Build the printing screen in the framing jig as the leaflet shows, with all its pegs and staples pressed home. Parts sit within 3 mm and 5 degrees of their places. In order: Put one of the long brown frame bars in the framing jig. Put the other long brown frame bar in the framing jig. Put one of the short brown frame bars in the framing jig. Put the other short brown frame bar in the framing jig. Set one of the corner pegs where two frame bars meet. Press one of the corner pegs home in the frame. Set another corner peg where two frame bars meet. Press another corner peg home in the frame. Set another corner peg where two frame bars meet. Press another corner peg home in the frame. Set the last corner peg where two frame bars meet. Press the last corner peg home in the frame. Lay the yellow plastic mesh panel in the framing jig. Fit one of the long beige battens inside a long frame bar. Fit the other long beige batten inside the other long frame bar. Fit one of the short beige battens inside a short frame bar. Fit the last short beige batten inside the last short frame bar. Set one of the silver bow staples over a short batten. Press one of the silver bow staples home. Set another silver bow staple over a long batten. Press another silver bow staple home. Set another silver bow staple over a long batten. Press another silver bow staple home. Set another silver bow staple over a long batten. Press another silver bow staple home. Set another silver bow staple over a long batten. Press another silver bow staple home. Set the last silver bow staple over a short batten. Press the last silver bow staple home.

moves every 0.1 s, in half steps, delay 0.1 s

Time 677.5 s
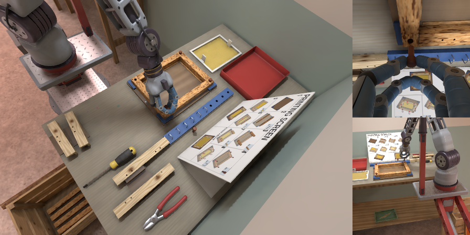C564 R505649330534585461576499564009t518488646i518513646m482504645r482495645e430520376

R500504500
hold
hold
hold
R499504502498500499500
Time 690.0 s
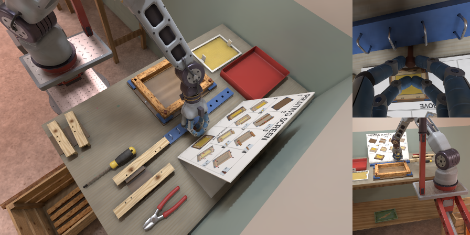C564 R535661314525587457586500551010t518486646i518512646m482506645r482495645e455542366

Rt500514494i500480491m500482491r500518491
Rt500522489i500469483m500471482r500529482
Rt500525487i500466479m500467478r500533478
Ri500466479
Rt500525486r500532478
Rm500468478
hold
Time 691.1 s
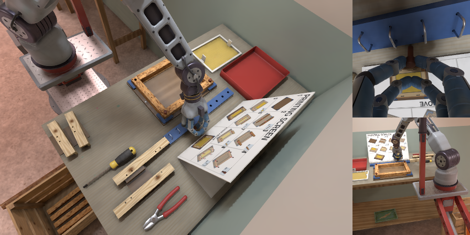C564 R535658314526587457586500551009t518487645i518512646m482505645r482495645e454540367

R495440506500502500500
R486440513500506500500
R475454521500512500500
R463476532499520502500
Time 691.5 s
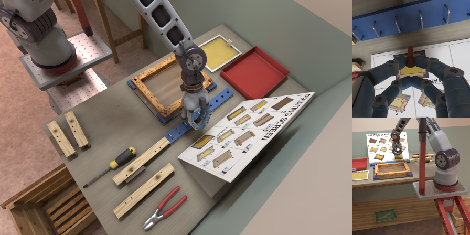C564 R532646317524587456588499547009t518487645i518512646m482505645r482495645e448534370

R452494540499526502500
R449502545499530502500
R448500547500530500500
R447500549500528500500
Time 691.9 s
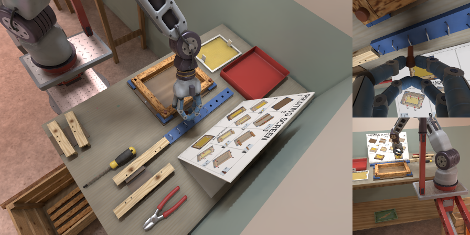C564 R522646326514586452596500528009t518487645i518512646m482505645r482495645e444529376

R445500548499528502500
R446500546499530502500
R447500545499530502500
R448500543499528502500
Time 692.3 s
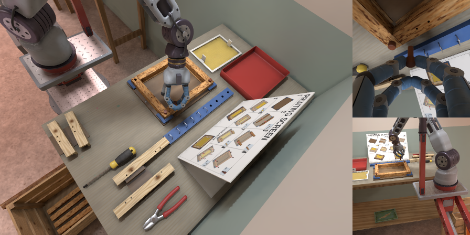C564 R510645335504586449600500508009t518487645i518512646m482505645r482495645e441526382

R450502544499528502500
R448502543499530502500
R445500544500530500500
R445500544500528500500
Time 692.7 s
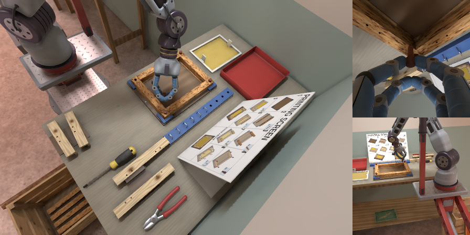C564 R498646344493586449599501487009t518487645i518512646m482505645r482495645e438524386

R447500545499528502500
R449500545499528502500
R451500546499528502500
R449500545499530502500
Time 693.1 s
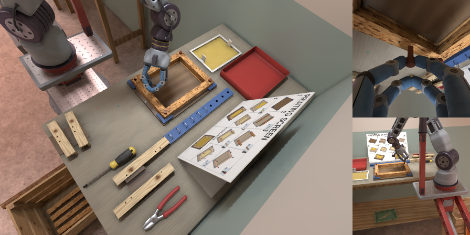C564 R487646354482585451594501467009t518487645i518512646m482505645r482495645e436522391

R450500544499530502500
R448498543500530500500
R450500544500528500500
R451500542500526500500
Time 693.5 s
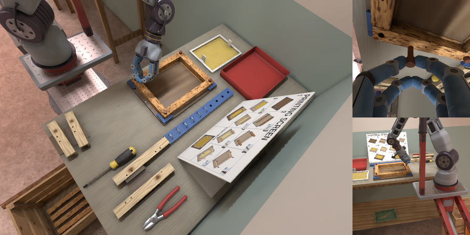C564 R476645364472585455585500448009t518487645i518512646m482505645r482495645e433520394

R458504537499524502500
R467508528499518502500
R476516519502512501500
R487518511502506501500
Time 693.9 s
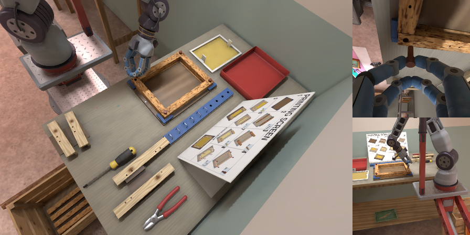C564 R468647370466584459578500437009t518487645i518512646m482505645r482495645e432519396

R495516504
R499510502500502500500
hold
hold
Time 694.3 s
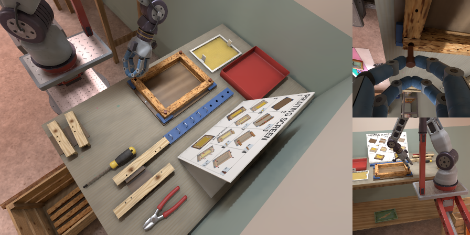C564 R468649371465584459576501436009t518487645i518512646m482505645r482495645e434520396

hold
R499502497
R500506496503500499500
R499508497
R499508497
R498508499
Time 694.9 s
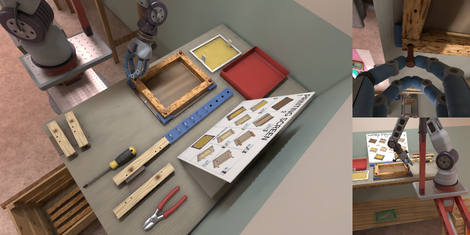C564 R468651370465585460576501436009t518487645i518512646m482505645r482495645e434521395

R500510500
R500510500
R500510500
R500508500
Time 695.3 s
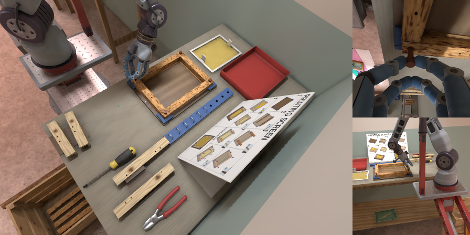C564 R468653370465585460576501436009t518487645i518512646m482505645r482495645e436522395

R499508502
hold
hold
hold
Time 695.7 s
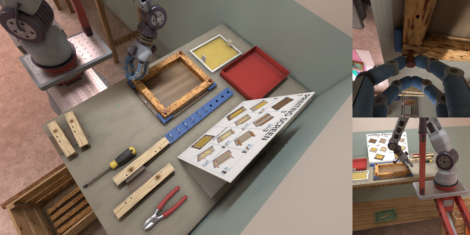C564 R467654370465585460576501436009t518487645i518512646m482505645r482495645e436522395

R500504500
R500506500
R500508500
R498508499
R498508499
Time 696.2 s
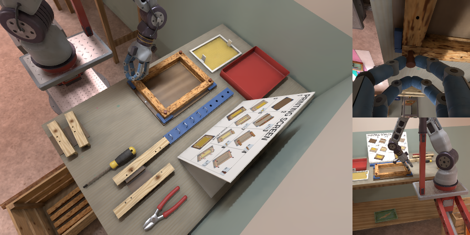C564 R468654370466585460576501436009t518487645i518512646m482505645r482495645e437522395

R500508500
R500508500
R500508500
hold
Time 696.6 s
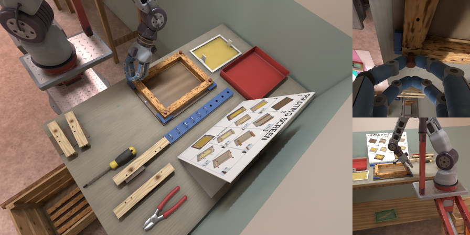C564 R467655370466585460576501436009t518487645i518512646m482505645r482495645e438523395

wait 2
R500502500t500513495i500481492m500482491r500518491
Rt499500500i500499500m500499500r500501500
R500500500t500499500i500501500m500501500r500499500
hold
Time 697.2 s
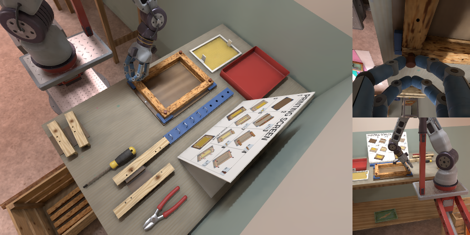C564 R468655370466585460576501436013t518485646i518514646m482507646r482493646e438523395

R500496500t501500499m500500499r500500499
R500492500t500499499i500500499m500500499r500500499
R501486498t500496500i500504500m500504500r500496500
R499482497t500493501i500506500m500510501r500490501
R498482499m500511501r500489501
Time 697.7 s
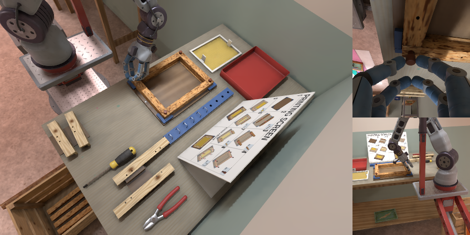C564 R468653370466585460577501436018t518482645i518516646m482509645r482491645e436521395

R500484500t500498501
Ri500501501r500495501
Rt500502500m500502500
hold
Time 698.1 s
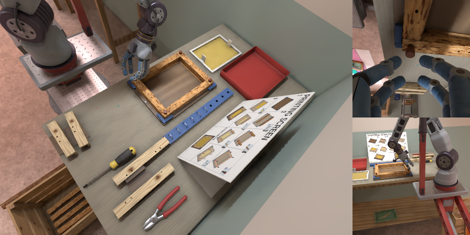C564 R468651370466585460576501436025t518479646i518521647m482519646r482481647e434521395

Rt500501500
Ri500497500m500499501r500502500
Rt500504501i500494500m500496501r500506500
Rt500505500
Rt500505500i500494500m500494500r500506500
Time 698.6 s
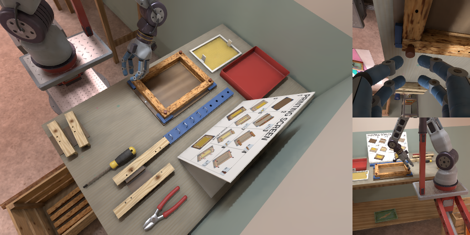C564 R468651370465585460576501436017t518483647i518516647m482517647r482485647e434521395

Rt500506500i500494500m500494500r500506500
Rt500505500i500494500m500494500r500506500
Rt500505500i500494500m500494500r500506500
Rt500506500i500494500m500494500r500506500
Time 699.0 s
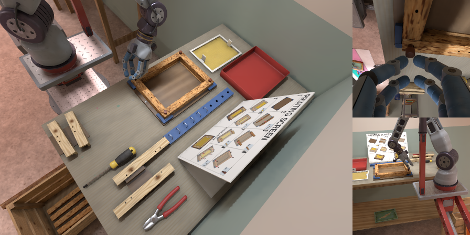C564 R468651370465585460576501436003t518490647i518509647m482510647r482491647e434521395

Rt500505500i500495500m500494500
Rt500503498i500494497m500494497r500506497
Rt500514492i500478488m500478488r500522488
Rt500526484i500463474m500463474r500537474
Rt500533477i500455462m500455462r500545462
hold
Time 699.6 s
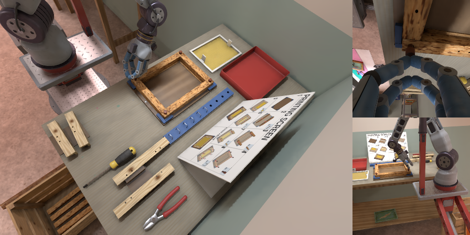C564 R467651370465585460576501436000t518496645i518504646m482505646r482496646e434521395

hold
R499502502
R499506502
R500508500
R500512500i500456463
R500516500
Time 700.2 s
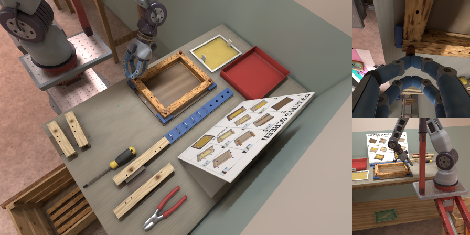C564 R468651370466585460576501436000t518496645i518504646m482505646r482496646e435521395

R498516499
R498518499
R498518499
R498518499
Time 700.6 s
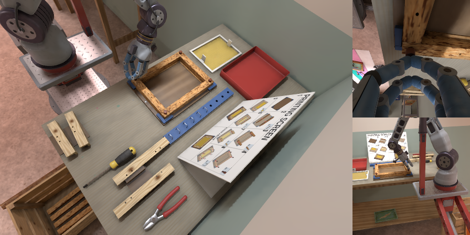C564 R468653370466585460576501436000t518495645i518504645m482505646r482496646e436522395

R498518499
R499518502
R499522502
R497524501
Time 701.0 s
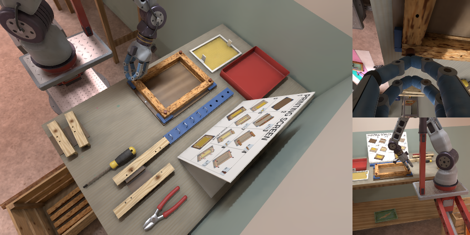C564 R467654370466585460576501435000t518496645i518504645m482505646r482496646e436522395

R497526501
Ri500456464
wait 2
R500512500t501528482i500460470m500459468r500540468
R500496500t501513492i500478487m500478485r500522485
R504472502501496503500t501494500i500504499m500503498r500496498
R511454506502492501500t500487502i500514501m500513501r500486501
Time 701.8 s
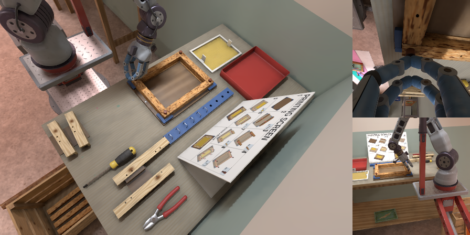C564 R467653370466585461577501436000t518494645i518505646m482506646r482495646e434521395

R535462519507484499500t500489501m500512501
R558484528511474501500
R568498534513470500500
R568500534514468498500t500499500i500501500
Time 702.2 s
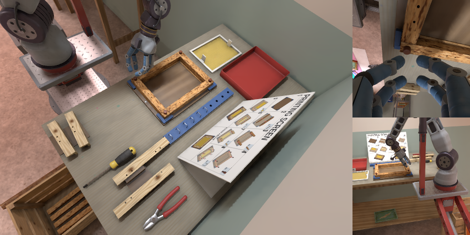C564 R476647374471587461585505447019t519483646i518517647m482517646r482483647e433520397

R569500532514468498500
R569500532513468500500
R569502532514468498500
R569504532514468498500
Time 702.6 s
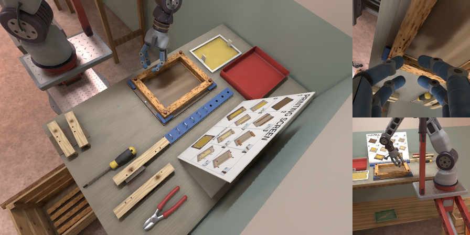C564 R491647382480591465595509469020t519482646i518518647m482518646r482482647e438523399

R569504532514468498500
R569504532516468499500
R569504532516468499500
R570504530514468498500
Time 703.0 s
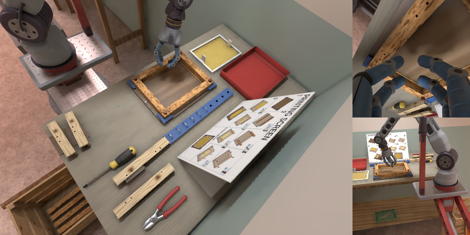C564 R506648389487595471599511493020t519482646i518518647m482518646r482482647e443527401

R569504532514468498500
R569502532514468498500
R571502533514468498500
R571502533514468498500
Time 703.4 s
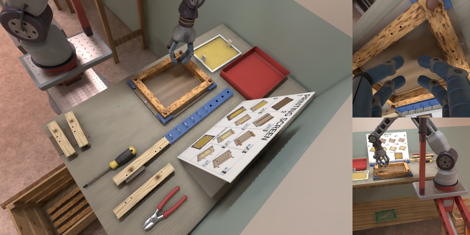C564 R521648396494598479598510517020t519482646i518518647m482518646r482482647e450532402

R572502531516468499500
R570502530516468499500
R568504529514470498500
R567504531514470498500
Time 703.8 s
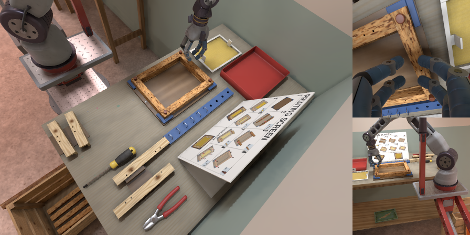C564 R536649402498599489591507540020t519482646i518518647m482518646r482482647e457539402

R566504530514470498500
R564506529514472498500
R551516527510478498500
R539528520507484499500
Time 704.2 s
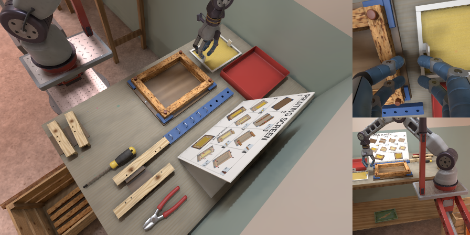C564 R549650409499600498581502559020t519482646i518518647m482518646r482482647e465548403

R522532514
R512534507
R506526505501500498500
R504520505
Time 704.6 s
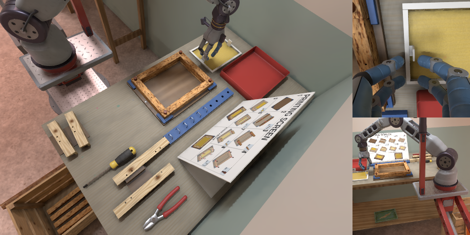C564 R554657412499600500578500563020t519482646i518518647m482518646r482482647e469554404

hold
R502504501
hold
hold
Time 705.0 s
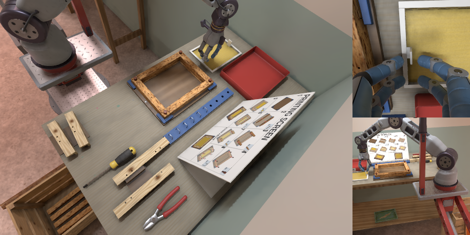C564 R554658412500600500578500563020t519482646i518518647m482518646r482482647e470554404

hold
R500508500
R501516498
R501522498
R500520500
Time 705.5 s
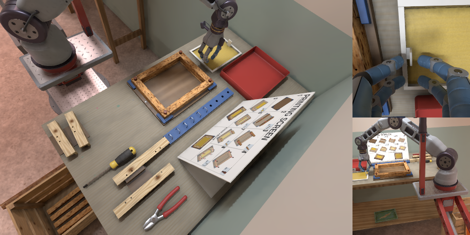C564 R554661412500600500578500563020t519482646i518518647m482518646r482482647e470556404

R499518502
R500512500
R502506501
hold
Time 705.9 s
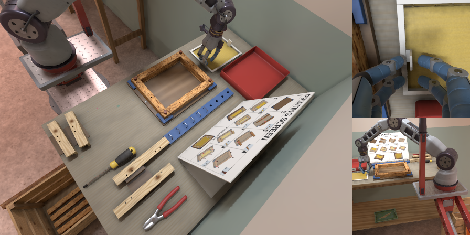C564 R554664412500600500578500563020t519482646i518518647m482518646r482482647e471557404

R500502500
hold
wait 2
Rt500503500i500497500m500497500r500504500
Rt500504500i500495500m500496500r500506500
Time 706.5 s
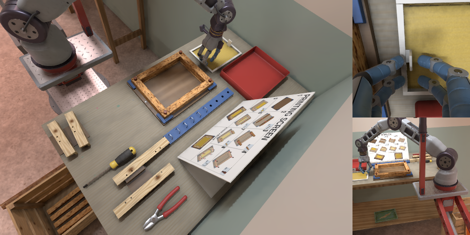C564 R554664412500600500578500563020t519482646i518518647m482518646r482482647e471557404

Rt500504500i500495500m500496500
Rt500504500i500495500m500496500r500506499
Rt500504500i500495500m500496500r500506500
Rt500504500i500495500m500496500r500505500
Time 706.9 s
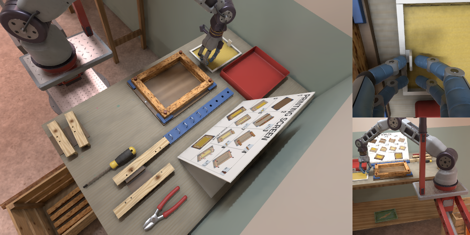C564 R554664412500600500578500563008t519488646i518512647m482513646r482489647e471557404

Rt500504500i500495500m500495500r500505500
Rt500504500i500495500m500495500r500504500
Rt500499500i500499500m500495500
Rt500501500i500497499m500499500r500502499
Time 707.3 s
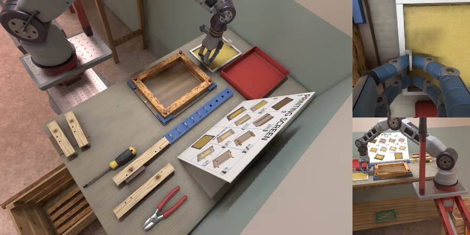C564 R554664412500600500578500563002t519491647i518508648m482508647r482494647e471557404

R500500500t500514493i500479489m500482490r500520489
Rt500526485i500464476m500466477r500535475
Rt500533477i500456463m500457464r500543463
hold
Rm500458466
hold
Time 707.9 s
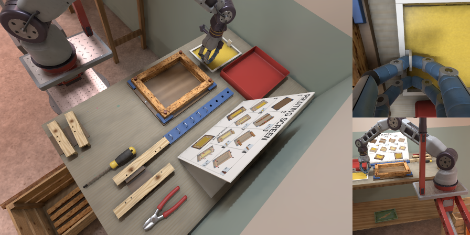C564 R554664412500600500578500563000t519493645i518506646m482506645r482497645e471557404

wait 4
R500492500
R498486499
R497482501
R499484502
R501484503
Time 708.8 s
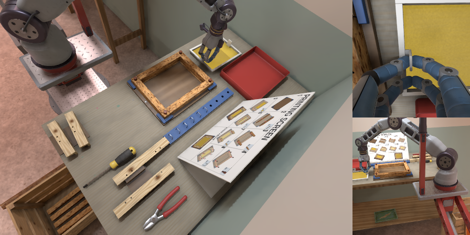C564 R554661412500600500578500563000t519493645i518506646m482506645r482497645e470555404

R502484501
R500484500
R500488500
R500494500
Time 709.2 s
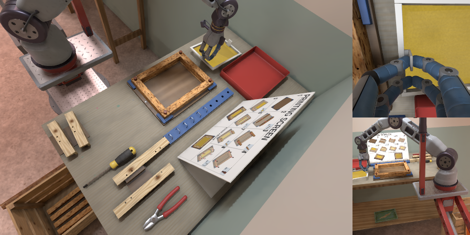C564 R554658412500600500578500563000t519494645i518506646m482506645r482497645e469554404

hold
R500498500
hold
Rt500530479
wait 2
R501492498502500496500
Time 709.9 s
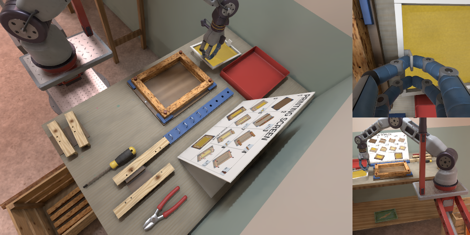C564 R554657412500600500578500563000t519494645i518506646m482506645r482497645e469554404

R501482498505500494500
R499476497505500494500
R499476497505500494500
R498478499505500494500
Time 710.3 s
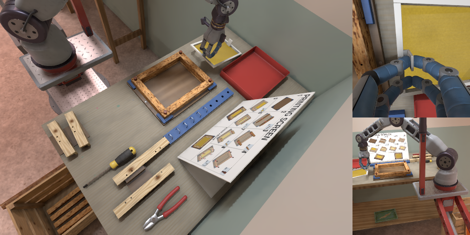C564 R554654412504600504578495563000t519494645i518507646m482506645r482497645e467550403

R500476500505500494500
R498478499505500494500
R499476497505500494500
R501478498505500494500
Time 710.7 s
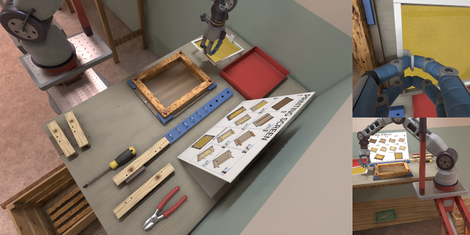C564 R554648412509599507577489562000t519494645i518507646m482506645r482497645e464546401

R500484500505500496500
Rt500529481i500456463
R500496500501500498500
hold
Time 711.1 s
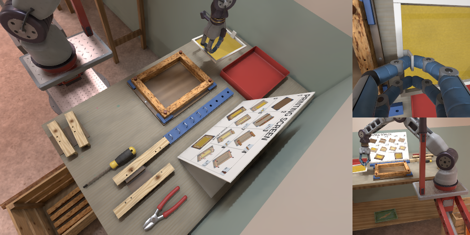C564 R554646412511599509577486562000t519494645i518507646m482506645r482497645e462544401

hold
hold
R490500488501500498500
R477500474505498496500
R467498460505498494500
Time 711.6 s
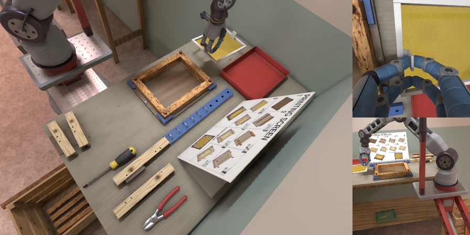C564 R553647410511599510577485562000t519494645i518507646m482506645r482497645e460542399

R464498452507498495500
R462500448507498495500
R458504446508498493500
R458502446506496492500
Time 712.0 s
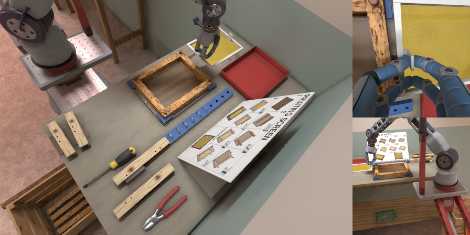C564 R546647400516598515575479563000t519494645i518507646m482506645r482497645e454535392

R460500447505496494500
R457500453i500455462
R452498454
R450498458
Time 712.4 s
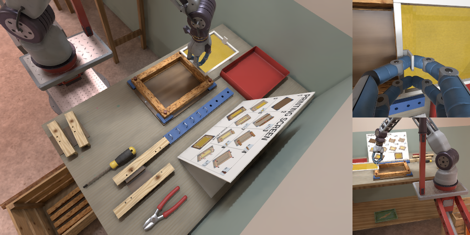C564 R536647390519597518573474563000t519494645i518507646m482506645r482497645e448530387

R450498458
R451500456
R451500456503500499500
R452502459
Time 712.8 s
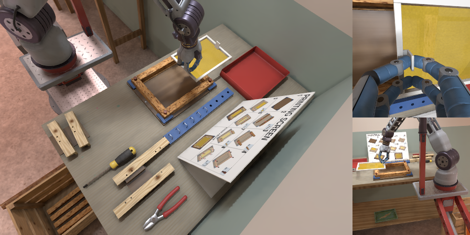C564 R526647381519596518573474563000t519494645i518507646m482506645r482497645e441526383

R449502460
R450502458
R451502456
R453504457
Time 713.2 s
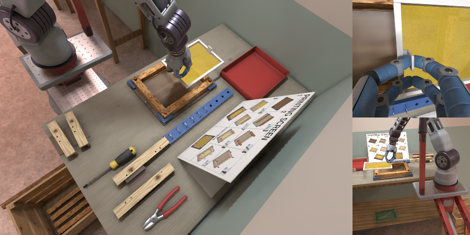C564 R515647372519596519573473563000t519494645i518507646m482506645r482497645e435523379

R452502459501500498500
R453502457
R451500456
R454502458
